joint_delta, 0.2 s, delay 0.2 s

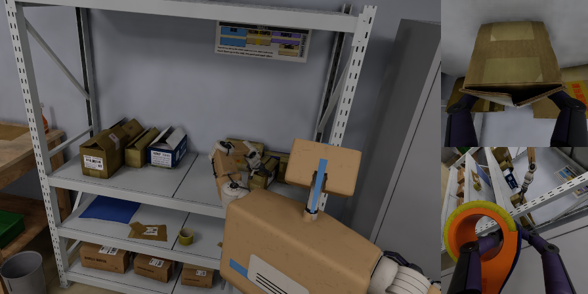R joints 28 60 -44 101 -25 37 78, 404 -174 104, 26 96 -10, 51 -5 86, 20, tips 0 -22 145, 0 14 146. L joints 103 56 -120 69 -34 -7 28, 613 541 92, 69 15 -71, -22 98 -1, 97, tips 0 57 146, 0 -57 146. Torso joints 484. Base. Camera -742 -270 976, 70 57 -43, 66 -75 7

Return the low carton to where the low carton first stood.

R500500500501500500501485t500527488i500462476 L500502501511501487504502t500502500i500498500 B500500500
